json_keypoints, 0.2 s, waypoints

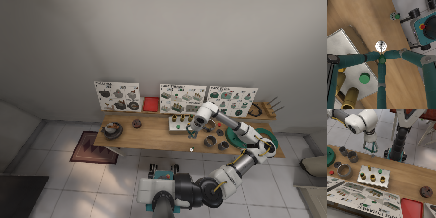R 383 -211 236, -1 1 -100, -56 83 1, 9, tips 0 -10 199, 10 6 199, -10 6 199. Base. Camera 70 -6 1079, 54 3 -84, 5 -100 -1
{"arm": {"points": [384.0, -211.9, 355.8, 391.1, -223.2, 235.6, 374.8, -199.0, 235.9], "thumb": [0.0, -9.9, 198.6], "index": [10.1, 5.9, 199.1], "middle": [-9.7, 6.1, 198.7]}, "base": [0.0, 0.0, 0.000]}

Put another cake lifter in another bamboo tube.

{"arm": {"points": [412.7, -200.8, 398.6, 417.0, -208.3, 278.5, 406.0, -191.6, 278.7], "thumb": [0.0, -2.7, 196.4], "index": [-1.7, -0.3, 194.2], "middle": [2.1, 0.7, 193.9]}, "base": [0.1, -0.1, 0.000]}
